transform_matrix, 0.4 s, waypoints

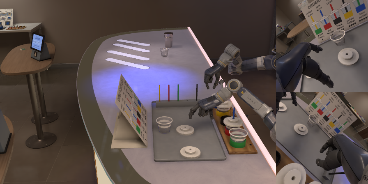R 517 -123 197, 7 3 -100, 97 24 8, 11, tips 15 28 125, 15 65 125, 7 43 74, -10 40 66, -21 39 59. L 617 135 138, 20 -14 -97, -98 -11 -18, 96, tips 15 12 123, 23 -104 125, 6 -106 126, -10 -40 66, -21 -39 59. Base. Camera 905 1629 917, 2 -92 -39, -100 -1 -4
right matrix: -0.241 0.968 0.073 0.517 0.970 0.240 0.026 -0.123 0.008 0.077 -0.997 0.197; gripper: 0.011; thumb: 0.015 0.028 0.125; index: 0.015 0.065 0.125; middle: 0.007 0.043 0.074; ring: -0.010 0.040 0.066; little: -0.021 0.039 0.059
left matrix: 0.082 -0.977 0.199 0.617 -0.983 -0.111 -0.144 0.135 0.163 -0.184 -0.969 0.138; gripper: 0.096; thumb: 0.015 0.012 0.123; index: 0.023 -0.104 0.125; middle: 0.006 -0.106 0.126; ring: -0.010 -0.040 0.066; little: -0.021 -0.039 0.059
base: 0.000 0.000 0.000

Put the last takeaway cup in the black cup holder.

right matrix: -0.124 0.989 0.079 0.554 0.992 0.124 0.009 -0.237 -0.001 0.079 -0.997 0.184; index: 0.015 0.065 0.126; middle: 0.007 0.044 0.074
left matrix: -0.005 -0.978 0.208 0.746 -0.986 -0.030 -0.165 0.070 0.168 -0.206 -0.964 0.117; thumb: 0.015 0.013 0.123; index: 0.023 -0.105 0.125; little: -0.022 -0.040 0.059
